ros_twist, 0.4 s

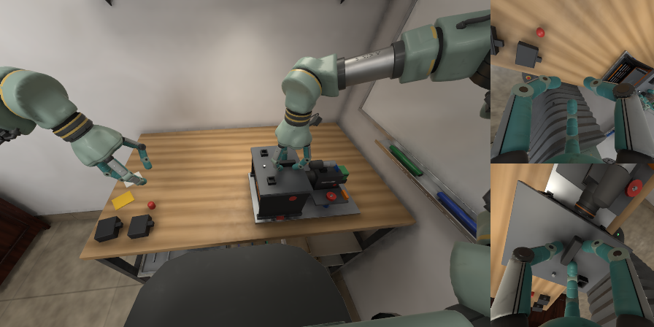R 466 -169 955, 0 -1 -100, -100 0 0, 35, tips 0 -25 146, 22 13 147, -22 13 146. L 437 238 985, 0 -38 -92, 87 -45 19, 42, tips 0 29 146, 25 -14 146, -25 -15 147. Base. Head -6 46. Camera 106 -7 1342, 69 -7 -72, -10 -100 0

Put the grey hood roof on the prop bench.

right_twist: {linear: {x: 0.000, y: 0.002, z: -0.001}, angular: {x: 0.00, y: 0.00, z: 0.00}}
right_gripper: {position: 0.035}
right_thumb: {thumb_x: 0.000, thumb_y: 0.000, thumb_z: 0.000}
right_index: {index_x: -0.003, index_y: 0.000, index_z: -0.003}
right_middle: {middle_x: 0.000, middle_y: 0.000, middle_z: 0.000}
left_twist: {linear: {x: -0.002, y: -0.005, z: 0.013}, angular: {x: -0.02, y: -0.01, z: 0.00}}
left_gripper: {position: 0.042}
left_thumb: {thumb_x: 0.000, thumb_y: 0.000, thumb_z: 0.000}
left_index: {index_x: 0.000, index_y: 0.000, index_z: 0.000}
left_middle: {middle_x: 0.000, middle_y: 0.000, middle_z: 0.000}
cmd_vel: {linear: {x: 0.000, y: 0.000}, angular: {z: 0.000}}
head: {pan: 0.00, tilt: 0.00}
